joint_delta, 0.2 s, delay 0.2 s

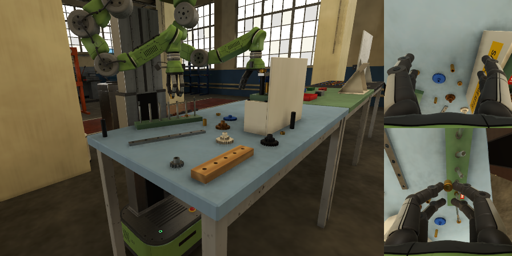R joints -53 -57 70 106 106 164 1, 212 -24 1008, 1 0 -100, -93 36 -1, 14, tips 19 -14 147, 18 15 147, -18 13 146, -18 -12 146. L joints 28 -30 82 61 118 151 -90, 404 368 1013, 0 0 -100, 100 1 0, 126, tips 18 74 147, 18 -74 147, -18 -74 147, -18 74 147. Torso joints 807. Base. Camera 965 -683 1118, -68 68 -27, 72 70 -3

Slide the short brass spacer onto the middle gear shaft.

R433496456546492515556486t500503499i500495498m500498500r500501499 L500500500501500499500500
